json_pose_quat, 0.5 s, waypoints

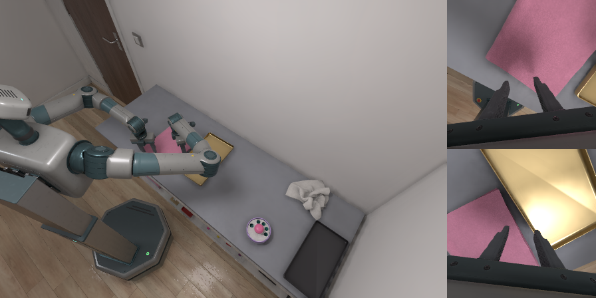R 475 -358 78, 1 0 -100, -87 -49 -1, 58. L 394 -166 77, 0 0 -100, 29 -96 0, 57. Base. Camera -239 -842 1283, 53 17 -83, 28 -96 -1
{"right": {"position": [0.475, -0.358, 0.078], "rotation": [0.000, -0.863, 0.506, -0.004], "gripper": 0.058}, "left": {"position": [0.394, -0.166, 0.077], "rotation": [0.002, 0.990, 0.144, 0.000], "gripper": 0.057}, "base": [0.000, 0.000, 0.000]}

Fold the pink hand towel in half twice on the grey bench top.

{"right": {"position": [0.428, -0.322, 0.078], "rotation": [0.002, -0.761, 0.648, -0.001], "gripper": 0.063}, "left": {"position": [0.433, -0.096, 0.076], "rotation": [-0.001, 0.949, 0.315, -0.002], "gripper": 0.060}}
